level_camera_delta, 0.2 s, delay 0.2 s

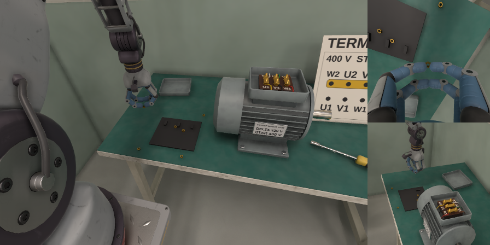R -185 442 592, 0 100 0, -99 0 -12, 5, tips 18 -11 130, 18 10 130, -18 7 129, -18 -6 129. Base. Camera 535, -5 68 73, 100 7 0

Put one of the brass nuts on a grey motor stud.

R508470499500504500495t500504498i500496498m500496498r500503498 B500500500
